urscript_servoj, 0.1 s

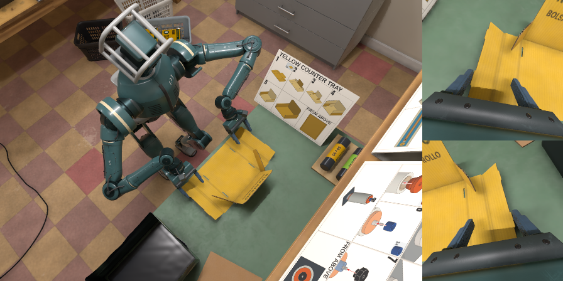R joints 37 43 -42 132 -152 97 58, 460 -188 848, 65 0 -76, -4 -100 -3, 85. L joints 98 49 -111 131 -137 73 95, 463 167 846, 65 -1 -76, 2 -100 3, 85. Torso joints 282. Base. Camera 774 -349 2038, -31 30 -90, 75 67 -4
servoj([0.6406, 0.7504, -0.7325, 2.3096, -2.6599, 1.6916, 1.0170]) # right
rq_move(59) # right
servoj([1.7185, 0.8601, -1.9397, 2.2825, -2.3970, 1.2668, 1.6573]) # left
rq_move(58) # left
set_torso([0.282])
set_base([0.000, 0.000, 0.0000])

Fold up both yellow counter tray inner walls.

servoj([0.6284, 0.7422, -0.7280, 2.3064, -2.6392, 1.6531, 1.0197]) # right
rq_move(69) # right
servoj([1.7074, 0.8603, -1.9319, 2.2819, -2.4002, 1.2220, 1.6624]) # left
rq_move(70) # left
